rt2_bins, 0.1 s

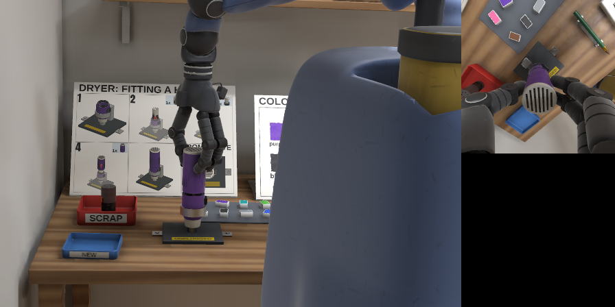R 672 127 168, -1 1 -100, -92 -40 0, 38, tips 0 -31 176, 15 29 177, -15 31 177. Camera -844 617 584, 91 -34 -24, -34 -94 4

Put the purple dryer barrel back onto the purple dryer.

0 127 128 127 129 128 90 215 128 128 128 128 128 128 128 128 128
